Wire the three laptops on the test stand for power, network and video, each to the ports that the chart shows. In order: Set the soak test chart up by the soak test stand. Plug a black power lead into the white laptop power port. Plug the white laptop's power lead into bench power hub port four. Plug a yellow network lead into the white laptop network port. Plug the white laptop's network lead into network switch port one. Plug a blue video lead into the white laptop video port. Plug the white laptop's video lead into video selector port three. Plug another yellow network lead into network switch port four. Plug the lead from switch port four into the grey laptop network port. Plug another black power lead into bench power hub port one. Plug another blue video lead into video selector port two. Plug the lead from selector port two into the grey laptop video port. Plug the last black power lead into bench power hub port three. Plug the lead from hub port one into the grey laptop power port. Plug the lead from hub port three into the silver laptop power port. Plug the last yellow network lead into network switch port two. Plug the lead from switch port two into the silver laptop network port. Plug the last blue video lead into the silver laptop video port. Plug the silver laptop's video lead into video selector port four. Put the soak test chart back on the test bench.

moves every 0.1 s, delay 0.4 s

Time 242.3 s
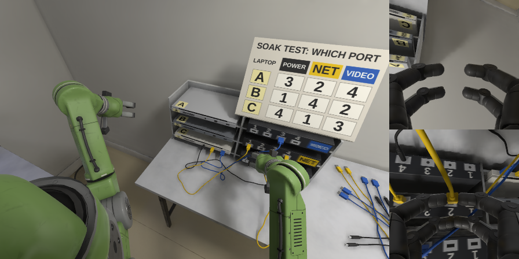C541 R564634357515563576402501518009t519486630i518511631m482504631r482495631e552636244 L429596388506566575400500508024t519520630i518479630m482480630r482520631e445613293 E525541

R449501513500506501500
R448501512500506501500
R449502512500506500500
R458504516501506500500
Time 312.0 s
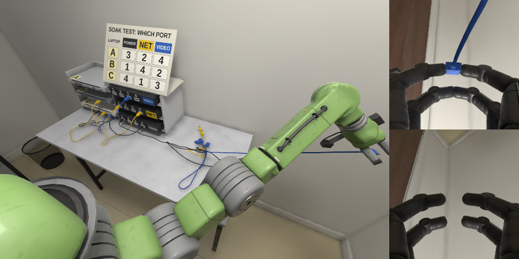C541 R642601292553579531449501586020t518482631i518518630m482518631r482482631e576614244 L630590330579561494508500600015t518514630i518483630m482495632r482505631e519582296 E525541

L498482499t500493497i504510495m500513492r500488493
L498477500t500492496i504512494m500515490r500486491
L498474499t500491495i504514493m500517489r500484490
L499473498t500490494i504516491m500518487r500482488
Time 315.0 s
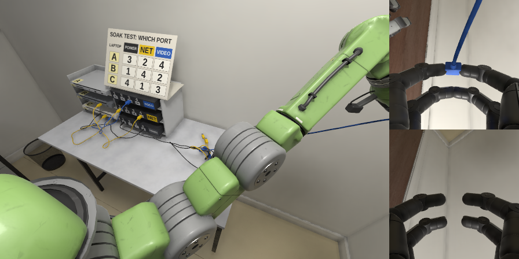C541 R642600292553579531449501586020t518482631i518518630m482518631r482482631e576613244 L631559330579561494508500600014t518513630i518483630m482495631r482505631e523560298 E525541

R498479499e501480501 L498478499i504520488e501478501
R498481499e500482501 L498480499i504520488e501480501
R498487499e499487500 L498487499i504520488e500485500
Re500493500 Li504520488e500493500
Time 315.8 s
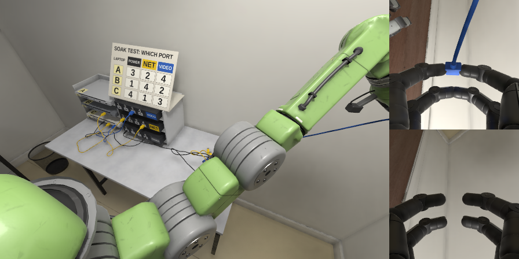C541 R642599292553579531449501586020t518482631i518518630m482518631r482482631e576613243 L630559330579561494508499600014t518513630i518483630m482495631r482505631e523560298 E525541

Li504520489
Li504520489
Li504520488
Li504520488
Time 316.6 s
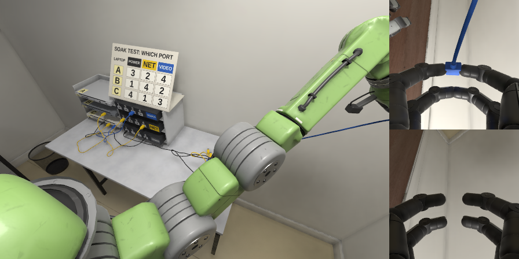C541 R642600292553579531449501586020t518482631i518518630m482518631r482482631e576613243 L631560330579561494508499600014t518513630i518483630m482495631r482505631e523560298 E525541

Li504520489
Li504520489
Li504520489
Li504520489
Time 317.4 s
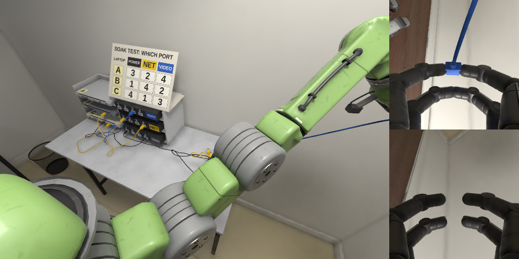C541 R642600292553579531449501586020t518482631i518518630m482518631r482482631e576613243 L631560330579561494508499600014t518513630i518483630m482495631r482505631e523560298 E525541

Li504520489
Li504520489
Li504520489
Li504520489
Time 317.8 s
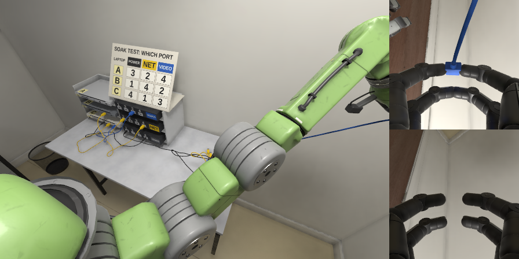C541 R642600292553579531449501586020t518482631i518518630m482518631r482482631e576613243 L631560330579561494508499600014t518513630i518483630m482495631r482505631e523560298 E525541

Li504520489
Li504520489
Li504520489
Li504520489
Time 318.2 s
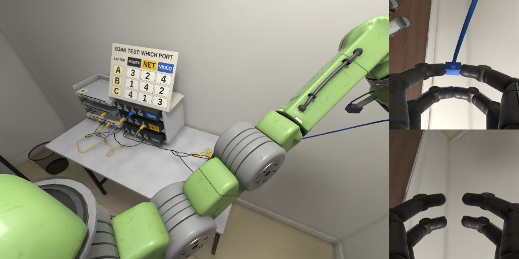C541 R642600292553579531449501586020t518482631i518518630m482518631r482482631e576613243 L631560330579561494508499600014t518513630i518483630m482495631r482505631e523560298 E525541

Li504520489
Li504520489
Li504520489
Li504520489
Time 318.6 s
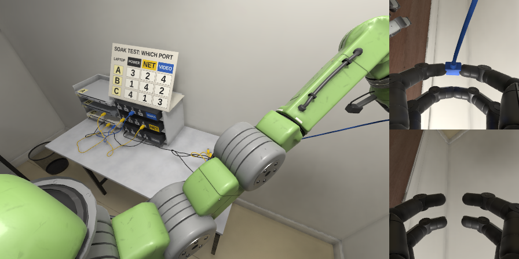C541 R642600292553579531449501586020t518482631i518518630m482518631r482482631e576613243 L631560330579561494508499600014t518513630i518483630m482495631r482505631e523560298 E525541

Li504520489
Li504520489
Li504520489
Li504520489
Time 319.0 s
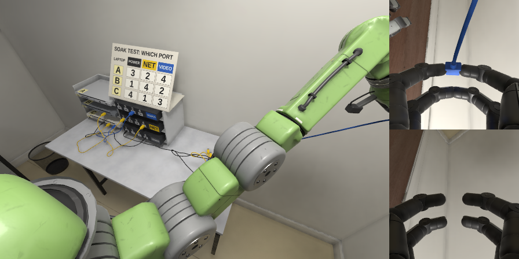C541 R642600292553579531449501586020t518482631i518518630m482518631r482482631e576613243 L631560330579561494508499600014t518513630i518483630m482495631r482505631e523560298 E525541

Li504520489
Li504520489
Li504520489
Li504520489
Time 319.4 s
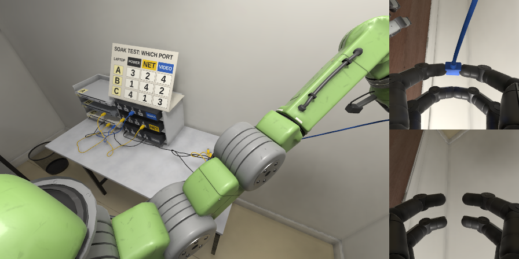C541 R642600292553579531449501586020t518482631i518518630m482518631r482482631e576613243 L631560330579561494508499600014t518513630i518483630m482495631r482505631e523560298 E525541

Li504520489
Li504520489
Li504520489
Li504520489
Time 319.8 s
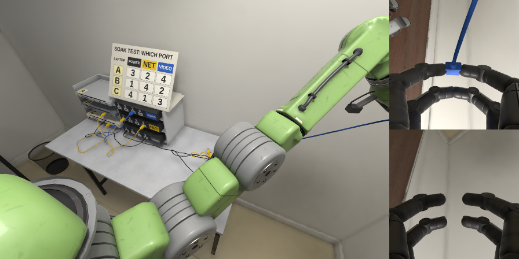C541 R642600292553579531449501586020t518482631i518518630m482518631r482482631e576613243 L631560330579561494508499600014t518513630i518483630m482495631r482505631e523560298 E525541

Li504520489
Li504520489
Li504520489
Li504520489
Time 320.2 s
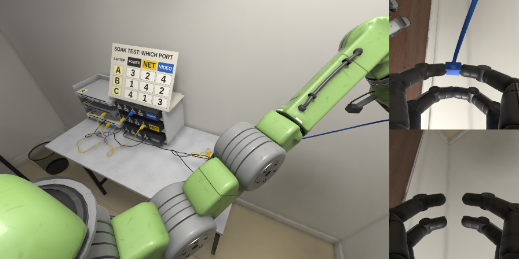C541 R642600292553579531449501586020t518482631i518518630m482518631r482482631e576613243 L631560330579561494508499600014t518513630i518483630m482495631r482505631e523560298 E525541

Li504520489
Li504520489
Li504520489
Li504520489
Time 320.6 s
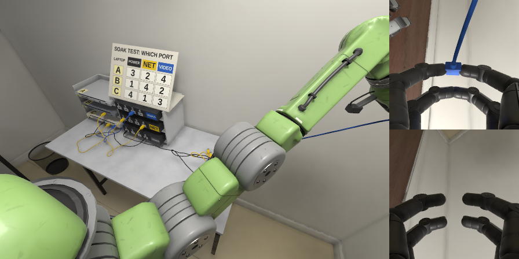C541 R642600292553579531449501586020t518482631i518518630m482518631r482482631e576613243 L631560330579561494508499600014t518513630i518483630m482495631r482505631e523560298 E525541

Li504520489
Li504520489
Li504520489
Li504520489
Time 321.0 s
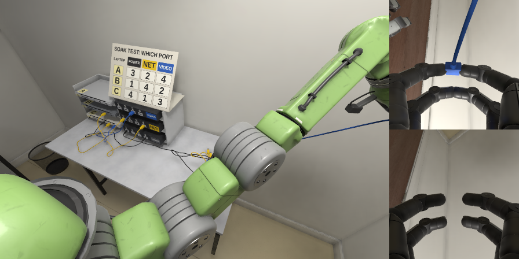C541 R642600292553579531449501586020t518482631i518518630m482518631r482482631e576613243 L631560330579561494508499600014t518513630i518483630m482495631r482505631e523560298 E525541

Li504520489 B500495500
Li504520489 B500483500
Li504520489 B500471500
Li504520489 B500466500
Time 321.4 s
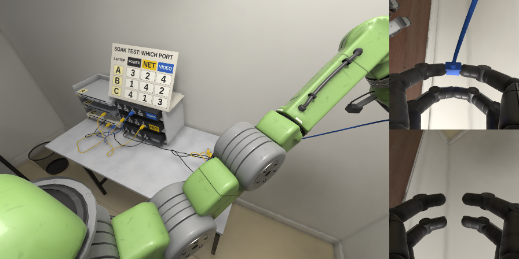C541 R642600292553579531449501586020t518482631i518518630m482518631r482482631e576613243 L631560330579561494508499600014t518513630i518483630m482495631r482505631e523560298 E525541

Li504520489 B500469500
Li504520489 B500480500
Li504520489
Li504520489
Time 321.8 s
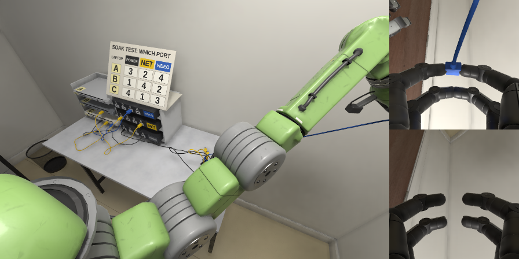C541 R643599292554578531449501586020t518482631i518518630m482518631r482482631e579613242 L631559330579560494508500600014t518513630i518483630m482495631r482505631e526560297 E525541

Li504520489
Li504520489
Li504520489
Li504520489
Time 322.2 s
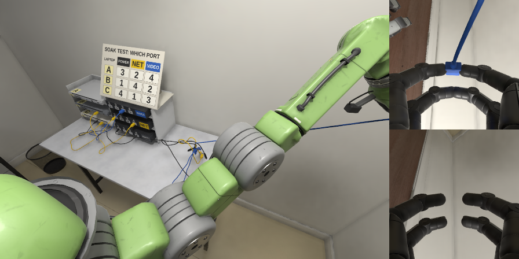C541 R640601293553579532449500586020t518482631i518518630m482518631r482482631e572613245 L629560331579562494508499600014t518513630i518483630m482495631r482505631e519560300 E525541

Li504520489
Li504520489
Li504520489
Li504520489
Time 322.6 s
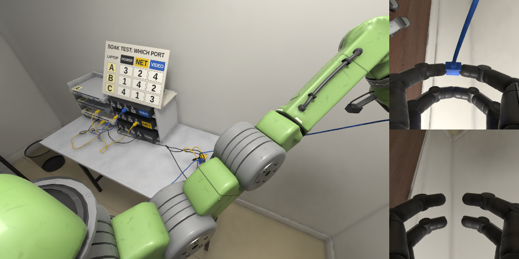C541 R642599292554578531449501586020t518482631i518518630m482518631r482482631e578613242 L631559330579561494508500600014t518513630i518483630m482495631r482505631e524560298 E525541

R497498500 L496499500i504520489
Li504520489
Li504520489
R500500498 Li504520489
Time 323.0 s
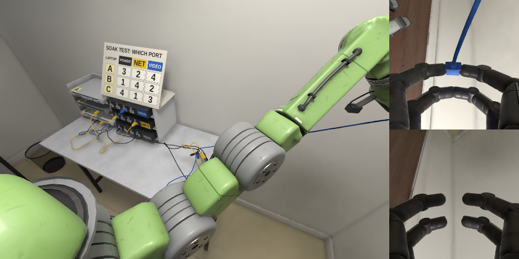C541 R642600292553579531449501586020t518482631i518518630m482518631r482482631e576613243 L630559330579561494508499600014t518513630i518483630m482495631r482505631e522560299 E525541

Li504520489
Li504520489
Li504520489
Li504520489
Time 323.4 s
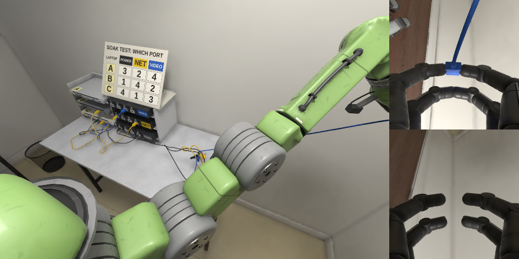C541 R642600292553579531449501586020t518482631i518518630m482518631r482482631e576613243 L631560330579561494508500600014t518513630i518483630m482495631r482505631e523560298 E525541

Li504520489
Li504520489
Li504520489
Li504520489
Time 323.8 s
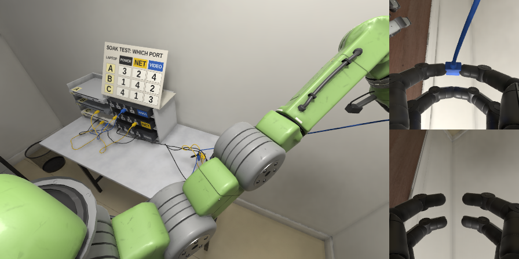C541 R642600292553578531449501586020t518482631i518518630m482518631r482482631e576613243 L631560330579561494508499600014t518513630i518483630m482495631r482505631e523560298 E525541

Li504520489
Li504520489
Li504520489
Li504520489
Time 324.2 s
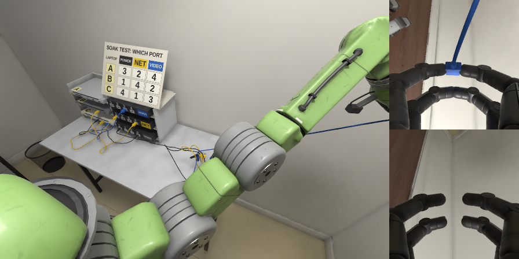C541 R642600292553579531449501586020t518482631i518518630m482518631r482482631e576613243 L631560330579561494508499600014t518513630i518483630m482495631r482505631e522560298 E525541

Li504520489
Li504520489
Li504519489
Li504519489
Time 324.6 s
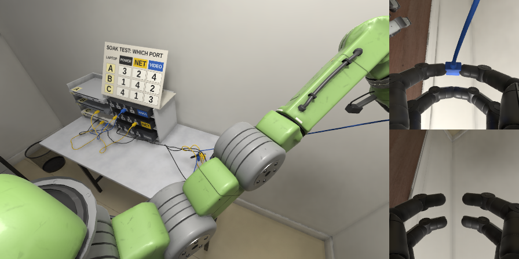C541 R642600292553579531449501586020t518482631i518518630m482518631r482482631e576613243 L631560330579561494508500600014t518513630i518483630m482495631r482505631e523560298 E525541

Li504520489
Li504520489
Li504520489
Li504519489
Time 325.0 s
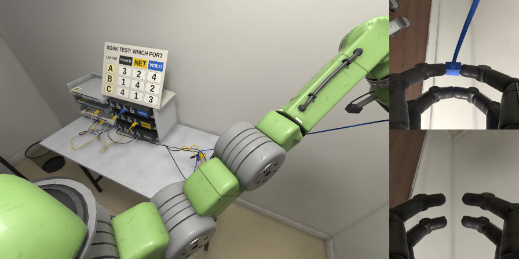C541 R642600292553579531449501586020t518482631i518518630m482518631r482482631e576613243 L631560330579561494508499600014t518513630i518483630m482495631r482505631e523560298 E525541

Li504519489
Li504520489
Li504520489
Li504519489
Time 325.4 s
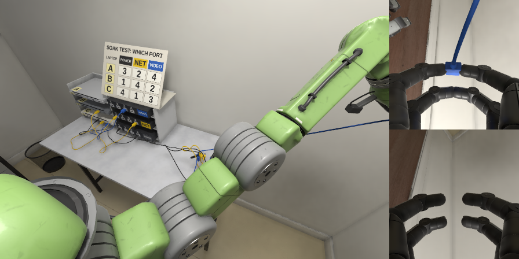C541 R642600292553579531449501586020t518482631i518518630m482518631r482482631e576613243 L631560330579561494508500600014t518513630i518483630m482495631r482505631e523560298 E525541

Li504519489
Li504520489
Li504520489
Li504519489
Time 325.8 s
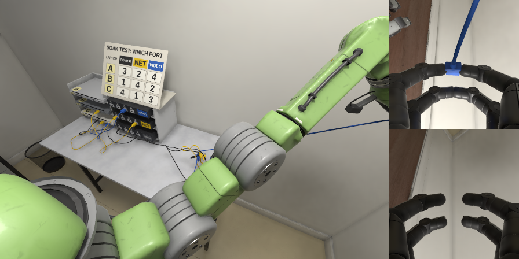C541 R642600292553579531449501586020t518482631i518518630m482518631r482482631e576613243 L631560330579561494508500600014t518513630i518483630m482495631r482505631e523560298 E525541

Li504519489
Li504519489
Li504520489
Li504520489
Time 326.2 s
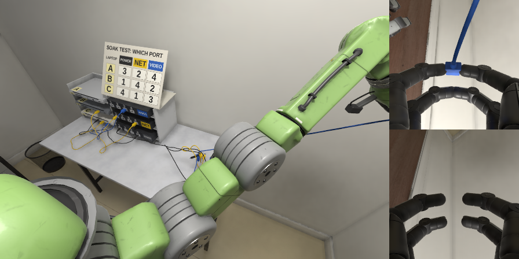C541 R642600292553579531449501586020t518482631i518518630m482518631r482482631e576613243 L631560330579561494508500600014t518513630i518483630m482495631r482505631e523560298 E525541

Li504519489
Li504519489
Li504519489
Li504519489
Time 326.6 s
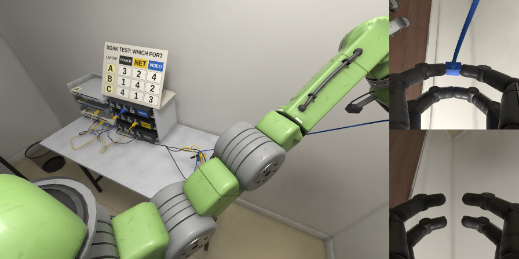C541 R642600292553579531449501586020t518482631i518518630m482518631r482482631e576613243 L631560330579561494508500600014t518513630i518483630m482495631r482505631e523560298 E525541

Li504519489
Li504519489
Li504519489
Li504519489
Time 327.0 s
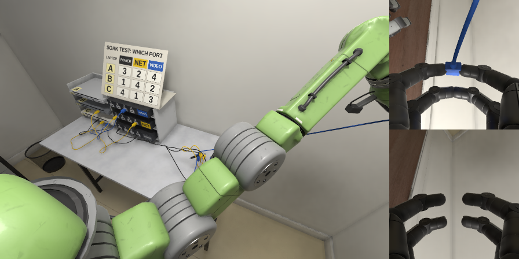C541 R642600292553579531449501586020t518482631i518518630m482518631r482482631e576613243 L631560330579561494508499600014t518513630i518483630m482495631r482505631e523560298 E525541

Li504519489
Li504519489
Li504519489
Li504519489
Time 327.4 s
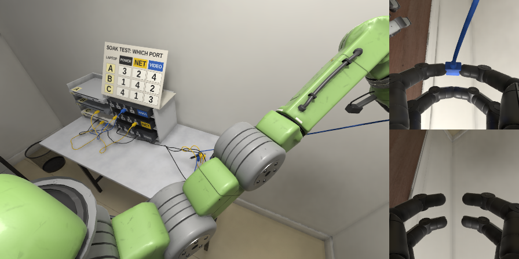C541 R642600292553579531449501586020t518482631i518518630m482518631r482482631e576613243 L631560330579561494508500600014t518513630i518483630m482495631r482505631e523560298 E525541

Li504519489
Li504519489
Li504519489
Li504519489
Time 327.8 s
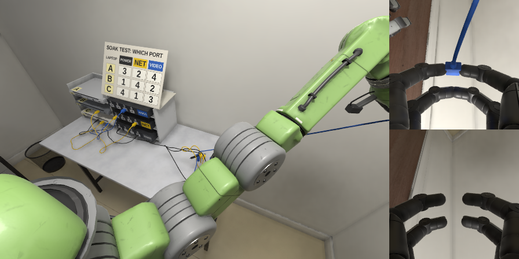C541 R642600292553579531449501586020t518482631i518518630m482518631r482482631e576613243 L631560330579561494508500600014t518513630i518483630m482495631r482505631e523560298 E525541

Li504519489
Li504519489
Li504519489
L500501498i504519489
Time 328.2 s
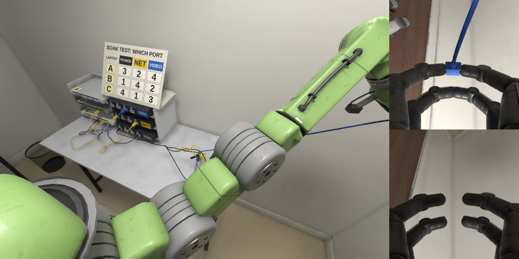C541 R642600292553579531449501586020t518482631i518518630m482518631r482482631e576613243 L631560330579561494508500600014t518513630i518483630m482495631r482505631e523560298 E525541

L502504497i504519489
L505508496i504519489
L508511494i504519489
L511515493i504519489
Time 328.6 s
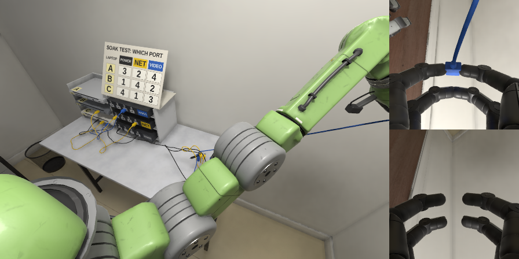C541 R642600292553579531449501586020t518482631i518518630m482518631r482482631e576613243 L631560330579561494508499600014t518513630i518483630m482495631r482505631e523560298 E525541

L512518492i504519489
L513518492i504519489
L513519491i504519489
L513518491i504519489
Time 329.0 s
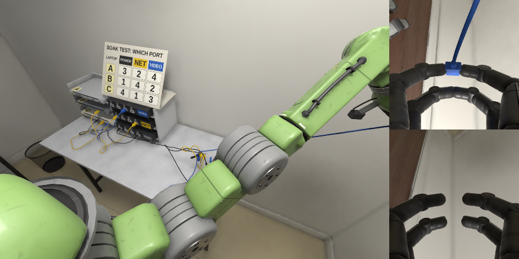C541 R642600292553579531449501586020t518482631i518518630m482518631r482482631e576613243 L634564328579561494508500600014t518513630i518483630m482495631r482505631e524561298 E525541

L513519493i504519489
L513517493i504519489
L512515494i504519489
L508511495i504519489
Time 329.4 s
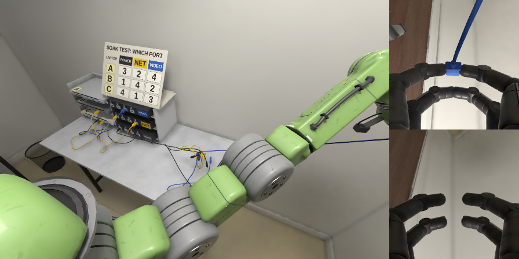C541 R642600292553579531449501586020t518482631i518518630m482518631r482482631e576613243 L640573325579561494508500600014t518513630i518483630m482495631r482505631e527565296 E525541

L504509496i504519489
L501504497i504519489
Li504519489
Li504519489
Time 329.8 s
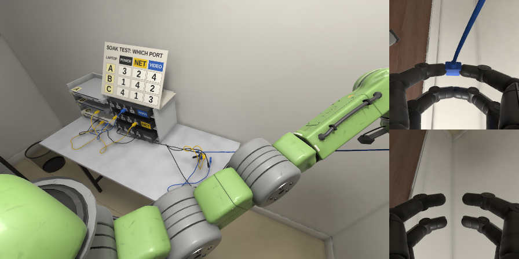C541 R642600292553579531449501586020t518482631i518518630m482518631r482482631e576613243 L646580323579561494508500600014t518513630i518483630m482495631r482505631e530567294 E525541

Li504519489
Li504519489
Li504519489
Li504519489
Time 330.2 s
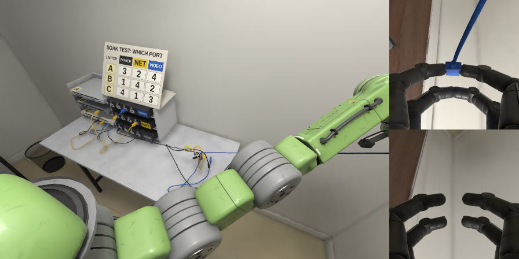C541 R642600292553579531449501586020t518482631i518518630m482518631r482482631e576613243 L647582323579561494508499600014t518513630i518483630m482495631r482505631e530568294 E525541

Li504519489
Li504519489
Li504519489
Li504519489
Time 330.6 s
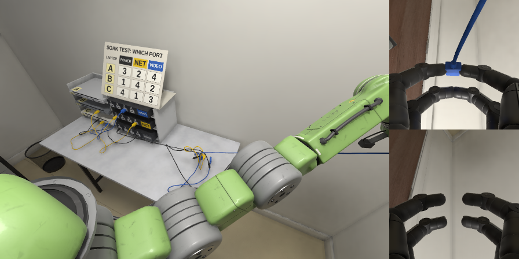C541 R642600292553579531449501586020t518482631i518518630m482518631r482482631e576613243 L647582323579561494508499600014t518513630i518483630m482495631r482505631e530568294 E525541

Li504519489
Li504519489
Li504519489
Li504519489
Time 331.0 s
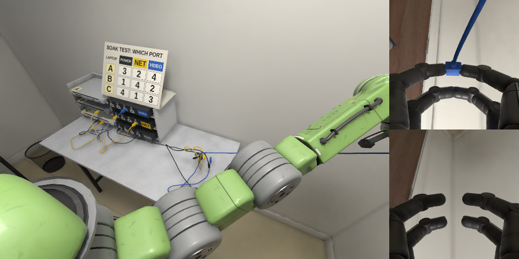C541 R642600292553579531449501586020t518482631i518518630m482518631r482482631e576613243 L647582323579561494508499600014t518513630i518483630m482495631r482505631e530568294 E525541

Li504519489
Li504519489
Li504519489
Li504519489
